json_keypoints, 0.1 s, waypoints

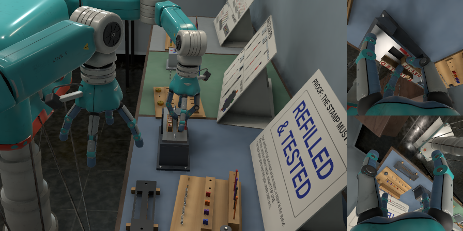R 340 -319 251, 0 0 -100, 0 100 0, 126, tips 0 -73 123, 72 0 123, 0 72 123, -72 0 123. L 473 52 107, -7 -7 -100, 99 8 -7, 13, tips 0 13 123, 76 0 122, 0 -14 123, -76 0 121. Base. Camera 516 -965 678, -5 87 -49, 100 9 5
{"right": {"points": [340.7, -319.4, 371.3, 340.5, -392.4, 251.3, 340.4, -246.3, 251.4], "thumb": [0.0, -72.6, 123.2], "index": [72.4, 0.0, 123.3], "middle": [0.0, 72.4, 123.3], "ring": [-72.4, 0.0, 123.3]}, "left": {"points": [481.6, 60.6, 226.2, 489.7, 53.3, 105.6, 457.2, 50.6, 108.0], "thumb": [0.0, 12.6, 123.1], "index": [76.3, 0.0, 121.8], "middle": [0.0, -13.5, 123.2], "ring": [-75.9, 0.0, 121.4]}, "base": [0.0, 0.0, 0.000]}

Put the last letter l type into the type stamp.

{"right": {"points": [340.7, -319.4, 371.4, 340.6, -392.4, 251.4, 340.5, -246.3, 251.4]}, "left": {"points": [481.0, 60.3, 229.8, 489.2, 52.8, 109.2, 456.2, 50.1, 111.7], "thumb": [0.0, 13.4, 123.1], "index": [85.3, 0.0, 116.8], "middle": [0.0, -14.3, 123.3], "ring": [-85.4, 0.0, 116.4]}, "base": [0.4, 0.0, 0.000]}
